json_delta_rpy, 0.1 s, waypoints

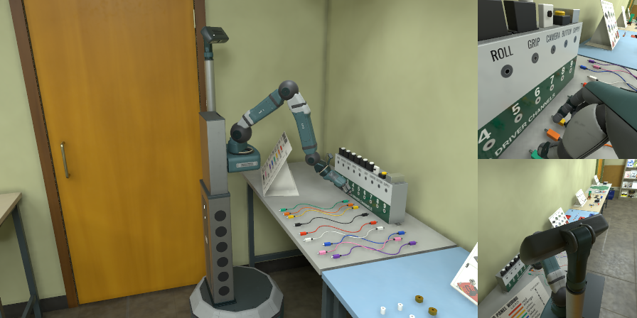R 511 -312 74, 56 17 -81, 20 -98 -7, 22, tips 15 21 125, 16 72 125, 6 44 74. Base. Camera -444 -1901 812, 24 93 -30, 97 -26 -3

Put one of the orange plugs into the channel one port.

{"arm": {"position": {"x": 2.3, "y": -12.7, "z": -20.5}, "rotation": {"roll": -0.4, "pitch": -1.3, "yaw": -1.2}, "thumb": {"thumb_x": 0.1, "thumb_y": 0.0, "thumb_z": 0.0}, "index": {"index_x": -0.1, "index_y": 0.1, "index_z": 0.0}, "middle": {"middle_x": 0.0, "middle_y": -0.4, "middle_z": -0.1}}, "base": {"forward": 0.0, "left": 0.0, "turn_left": -0.1}}
